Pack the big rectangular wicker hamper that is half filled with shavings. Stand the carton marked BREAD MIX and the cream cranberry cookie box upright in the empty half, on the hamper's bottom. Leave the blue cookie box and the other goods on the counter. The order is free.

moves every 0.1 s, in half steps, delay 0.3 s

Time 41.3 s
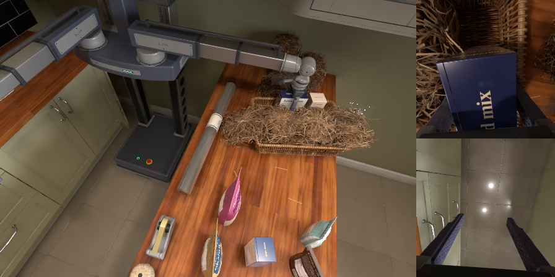C555 R296701341500600500595500468080e304639365 L607701441500600500504500600076e583639448

hold
R497498501
R497488501e500490500 L497486501e499490502
R497474501e500476500 L497472501e499476502
R499460502e500462500 L497458501e499462502
R500450500e500458500 L498448499e500458500
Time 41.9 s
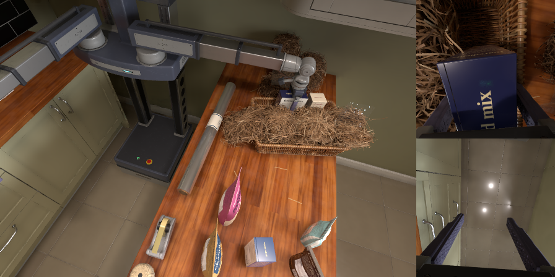C555 R296701341500600500595500468080e304638365 L607701441500600500504500600076e583638448

R498440499e500454500 L498438499e500454500
R498440499e500454500 L498438499e500454500
R497440501e500456500 L497438501e499456502
R497442501e500456500 L497440501e499456502
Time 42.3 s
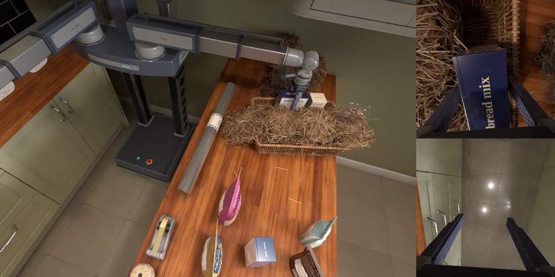C555 R296693341500600500595500468080e304631365 L607693441500600500504500600076e583631448

R497442501e500456500 L499438502e499456502
R497442501e500456500 L500440500e499456502
R498440499e500456500 L498438499e499456502
R498442499e500456500 L497440501e497456501
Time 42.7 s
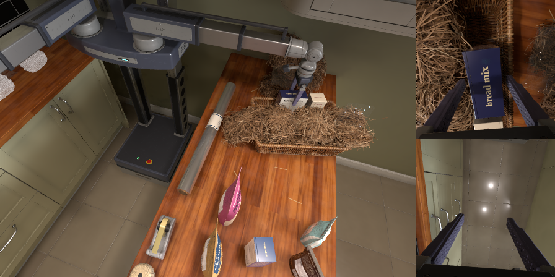C555 R296682341500600500595500468080e304619365 L607682441500600500504500600076e583619448

R497444501e500456500 L497440501e497456501
R497450501e500456500 L497448501e497456501
R497462501e500462500 L498460499e497462501
R498480499 L498478499
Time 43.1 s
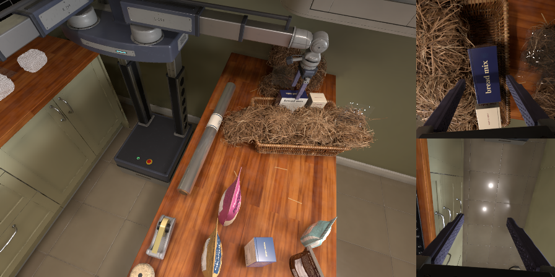C555 R296671341500600500595500468080e304609365 L607672441500600500504500600076e583609448

hold
hold
hold
hold
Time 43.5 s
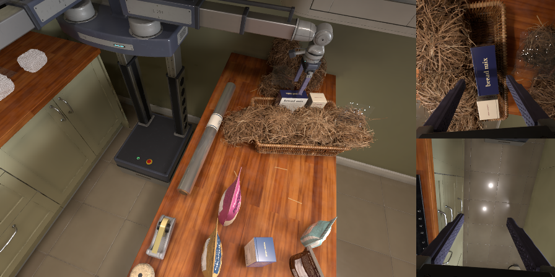C555 R296666341500600500595500468080e304604365 L607667441500600500504500600076e583604448

L497496501
hold
hold
hold
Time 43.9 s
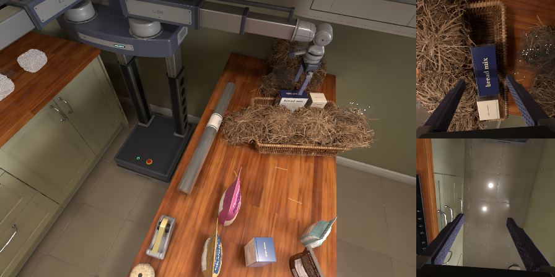C555 R296667341500600500595500468080e304604365 L607667441500600500504500600076e583604448

hold
hold
hold
hold
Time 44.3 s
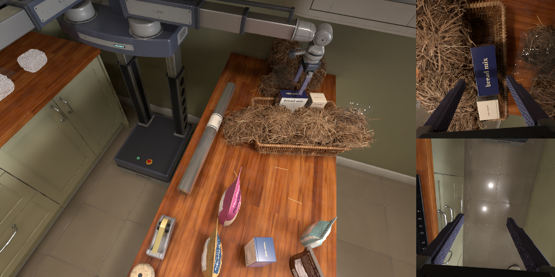C555 R296667341500600500595500468080e304604365 L607667441500600500504500600076e583604448

done
